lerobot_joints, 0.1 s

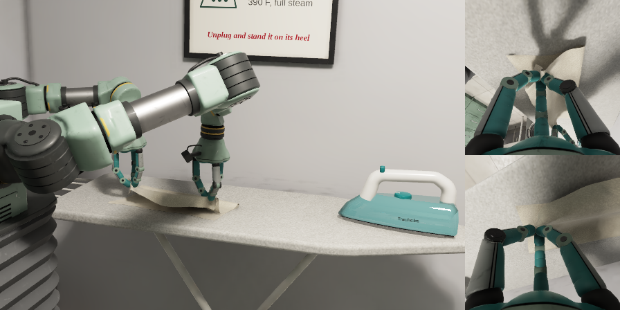R joints -57 132 44 90 -88 81 148, 530 -356 933, 3 5 -100, 80 60 5, 8, tips 0 -22 143, 5 -7 147, -5 -4 147. L joints 94 -10 -88 53 -121 106 37, 564 -131 933, 5 -9 -99, 99 13 4, 0, tips 0 4 148, 11 -6 148, -3 -5 149. Torso joints 303. Camera -699 -739 1341, 94 25 -23, 26 -96 3
{"right_j1.pos": -57.2, "right_j2.pos": 132.3, "right_j3.pos": 44.0, "right_j4.pos": 89.5, "right_j5.pos": -88.3, "right_j6.pos": 80.5, "right_j7.pos": 148.4, "right_grip.pos": 6, "right_thumb_x.pos": 0.0, "right_thumb_y.pos": -21.9, "right_thumb_z.pos": 143.1, "right_index_x.pos": 5.1, "right_index_y.pos": -7.2, "right_index_z.pos": 146.6, "right_middle_x.pos": -4.6, "right_middle_y.pos": -3.7, "right_middle_z.pos": 146.9, "left_j1.pos": 94.0, "left_j2.pos": -9.5, "left_j3.pos": -88.1, "left_j4.pos": 53.4, "left_j5.pos": -121.4, "left_j6.pos": 105.6, "left_j7.pos": 37.0, "left_grip.pos": 0, "left_thumb_x.pos": 0.0, "left_thumb_y.pos": 4.1, "left_thumb_z.pos": 148.5, "left_index_x.pos": 11.3, "left_index_y.pos": -6.4, "left_index_z.pos": 147.6, "left_middle_x.pos": -3.5, "left_middle_y.pos": -5.4, "left_middle_z.pos": 149.1, "t1.pos": 303.4}

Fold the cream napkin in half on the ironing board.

{"right_j1.pos": -59.2, "right_j2.pos": 131.0, "right_j3.pos": 43.4, "right_j4.pos": 91.9, "right_j5.pos": -88.0, "right_j6.pos": 78.1, "right_j7.pos": 149.8, "right_grip.pos": 15, "right_thumb_x.pos": 0.0, "right_thumb_y.pos": -20.4, "right_thumb_z.pos": 142.6, "right_index_x.pos": -15.6, "right_index_y.pos": -9.0, "right_index_z.pos": 134.7, "right_middle_x.pos": 15.2, "right_middle_y.pos": -8.9, "right_middle_z.pos": 134.8, "left_j1.pos": 91.7, "left_j2.pos": -9.1, "left_j3.pos": -89.1, "left_j4.pos": 55.6, "left_j5.pos": -121.6, "left_j6.pos": 105.9, "left_j7.pos": 38.6, "left_grip.pos": 7, "left_thumb_x.pos": 0.0, "left_thumb_y.pos": -12.3, "left_thumb_z.pos": 138.9, "left_index_x.pos": -6.5, "left_index_y.pos": 3.7, "left_index_z.pos": 136.9, "left_middle_x.pos": 16.1, "left_middle_y.pos": 9.1, "left_middle_z.pos": 134.3, "t1.pos": 303.2}
